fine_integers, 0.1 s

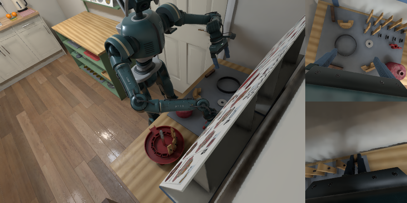R 702 -159 943, 79 -2 -62, -2 -100 0, 9. L 462 200 1064, 42 -1 -91, -3 -100 0, 110. Base. Camera 758 -596 1701, -52 38 -76, 73 67 -16
70229,-15854,94314,28141,-341,13715,909,46224,19986,106353,30598,-505,6778,11000,0,0,0

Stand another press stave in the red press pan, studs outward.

68553,-15852,95915,28142,-351,13708,0,46194,19969,106349,30598,-506,6783,11000,-1,10,1
